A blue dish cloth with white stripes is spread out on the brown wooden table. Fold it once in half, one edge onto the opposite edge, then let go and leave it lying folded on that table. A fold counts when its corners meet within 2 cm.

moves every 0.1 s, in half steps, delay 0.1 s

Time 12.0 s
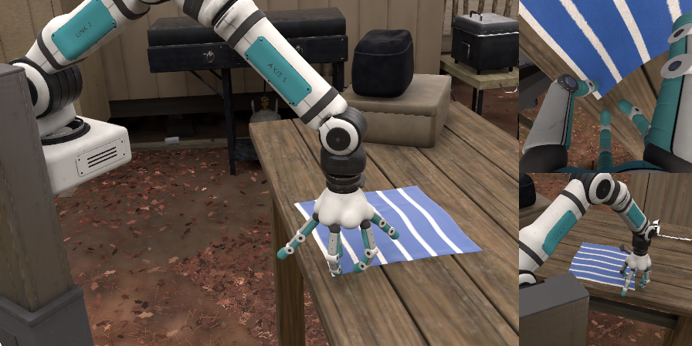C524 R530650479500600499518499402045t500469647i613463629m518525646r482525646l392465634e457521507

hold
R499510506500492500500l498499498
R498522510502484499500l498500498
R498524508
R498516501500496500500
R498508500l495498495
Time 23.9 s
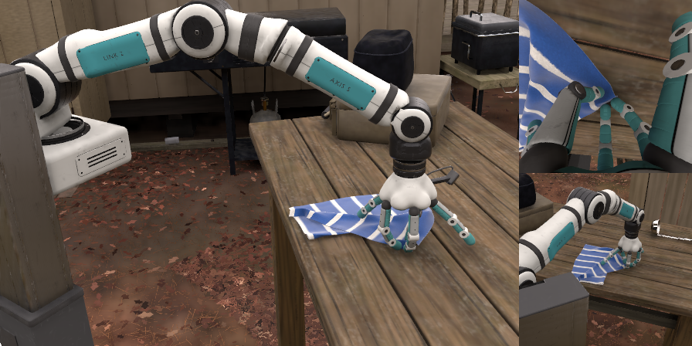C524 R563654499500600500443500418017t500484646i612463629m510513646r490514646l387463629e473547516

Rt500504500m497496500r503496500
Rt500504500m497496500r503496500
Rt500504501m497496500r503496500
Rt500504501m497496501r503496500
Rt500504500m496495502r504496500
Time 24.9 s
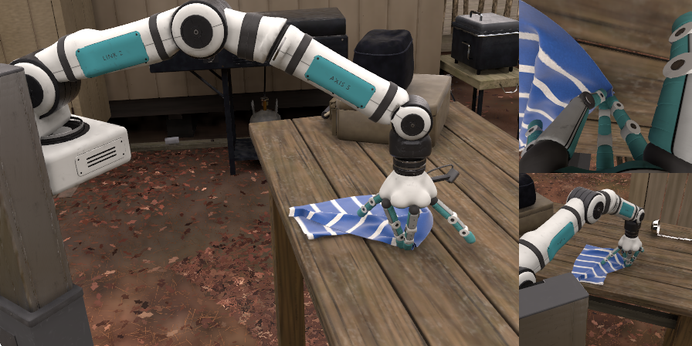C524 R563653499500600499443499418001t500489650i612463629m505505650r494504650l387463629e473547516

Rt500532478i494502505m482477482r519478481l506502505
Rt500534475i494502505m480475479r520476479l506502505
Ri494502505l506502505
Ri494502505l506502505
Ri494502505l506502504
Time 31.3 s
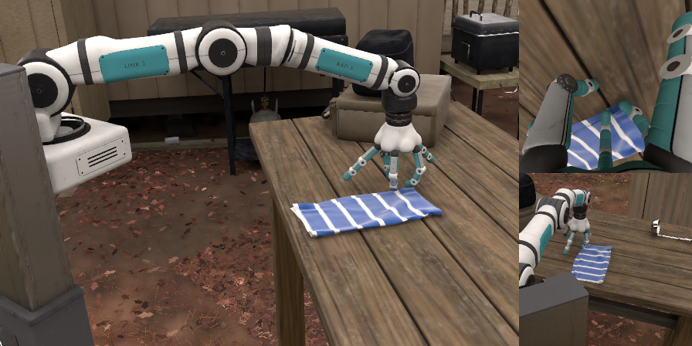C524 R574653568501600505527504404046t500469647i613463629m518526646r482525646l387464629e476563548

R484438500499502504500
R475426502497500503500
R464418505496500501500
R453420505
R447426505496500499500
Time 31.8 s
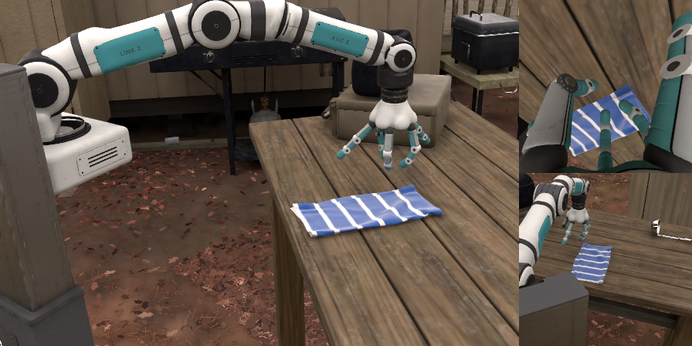C524 R569638569499600503526503404046t500469647i613463629m518526646r482525646l387464629e473547548

R445436505
R453450505
R466464504498500501500
R481480501
R492492500
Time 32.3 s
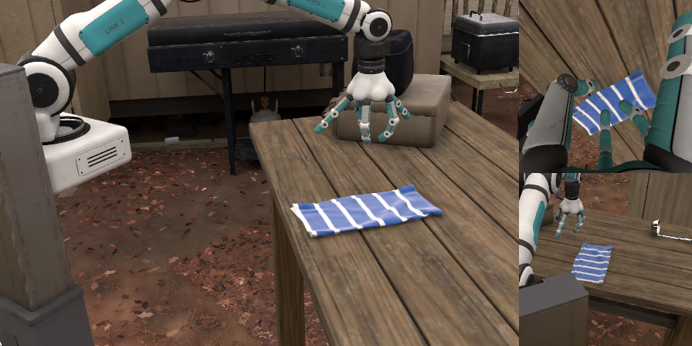C524 R557622570500600501526501404046t500469647i613463629m518526646r482525646l387464629e463526549

R496498499500500500500
hold
hold
R508504494
R522514487
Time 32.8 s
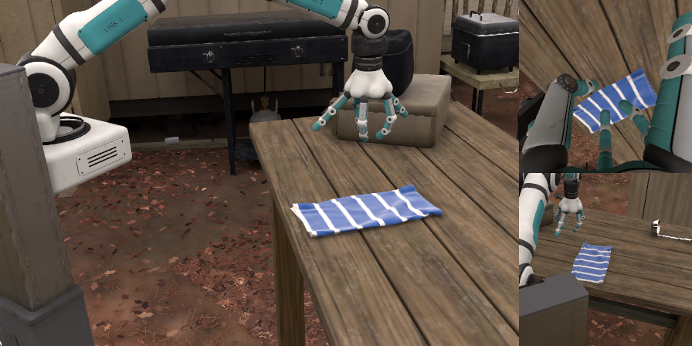C524 R557622570500600500526500404046t500469647i613463629m518526646r482525646l387464629e463525549

R535524478502500500500
R540532473
R545540470502500500500
R547548469502500499500
R543556470504500499500
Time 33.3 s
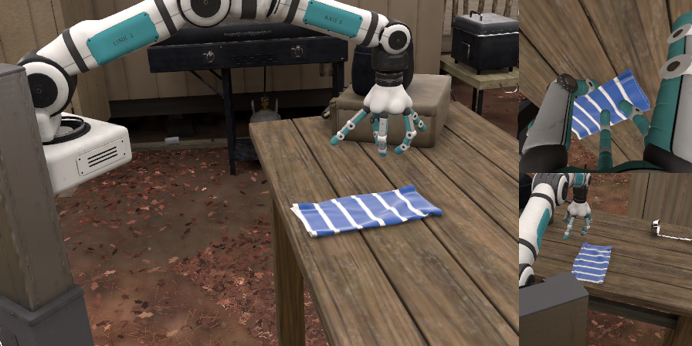C524 R569632563499600502526502404046t500469647i613463629m518526646r482525646l387464629e472544546

R537560476
R526562486503500495500
R516560494504500493500
R506546500
R499534504501500496500
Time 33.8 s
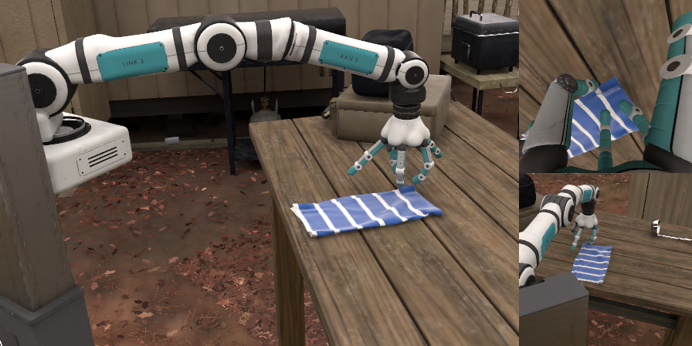C524 R576649560501600505526505404046t500469647i613463629m518526646r482525646l387464629e477562543

R495518511
R494508515
R494502515
R492500515
R493500513
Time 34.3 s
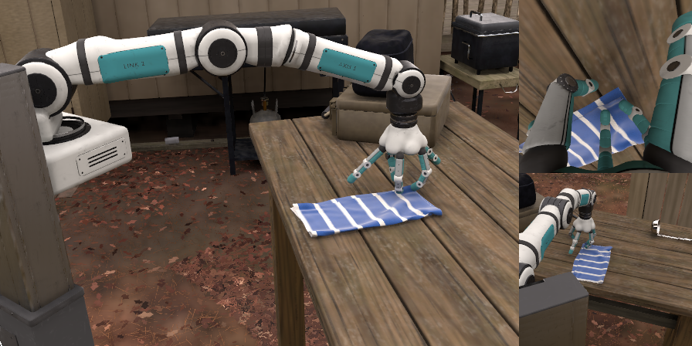C524 R576652563502600505527505404046t500469647i613463629m518526646r482525646l387464629e476562545

R493500513
R494500509
R494500507
hold
hold
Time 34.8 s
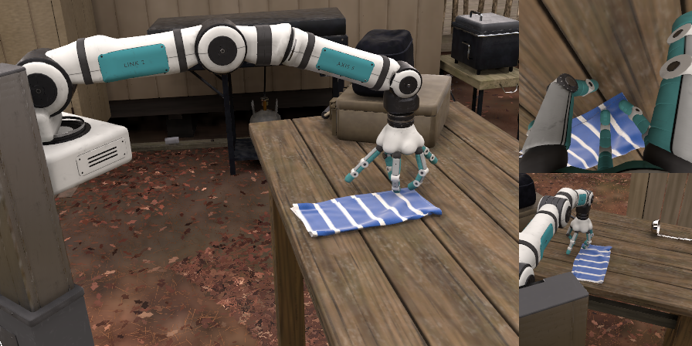C524 R575653565502600505526505404046t500469647i613463629m518526646r482525646l387464629e476562546

Rr500501500
hold
R498496500
R496480501500500502500r500500501
R493460502499500504500
R488438507499500504500
R478428513497500503500
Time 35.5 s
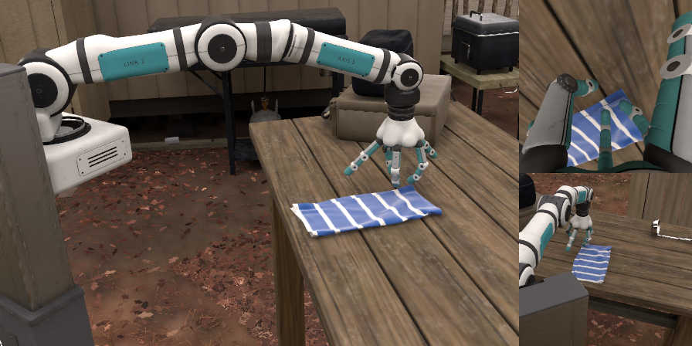C524 R574647566501600505526505404046t500469647i613463629m518526646r482525647l387464629e476561547

R468420521495500503500
R461420525496500501500
R458426528
R457436530498500500500
R462452525496500499500
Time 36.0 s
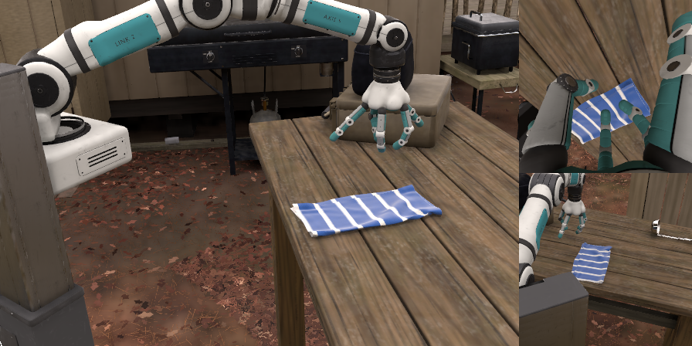C524 R566628573500600502526502404046t500469647i613463629m518526646r482525647l387464629e470540550

R470464519
R483480510
hold
hold
hold
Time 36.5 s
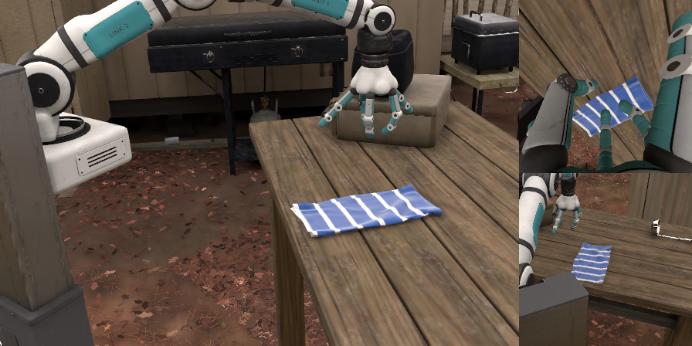C524 R561622576500600500526500404046t500469647i613463629m518526646r482525647l387464629e466531552

hold
hold
hold
hold
hold
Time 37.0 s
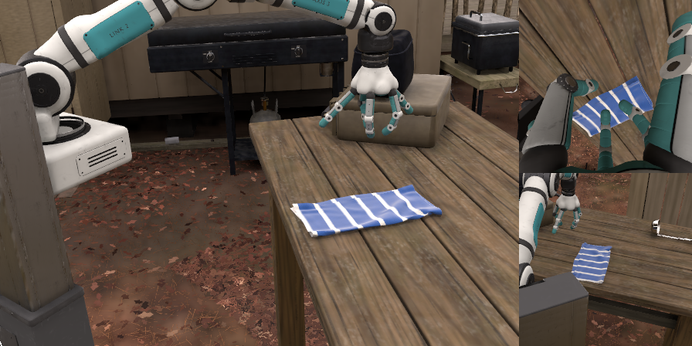C524 R561622576500600500526501404046t500469647i613463629m518526646r482525647l387464629e466531551

hold
hold
hold
hold
hold
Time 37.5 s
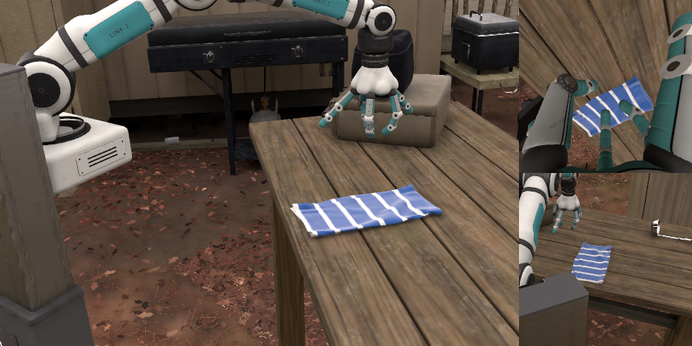C524 R561622576500600500526501404046t500469647i613463629m518526646r482525647l387464629e466531551

done
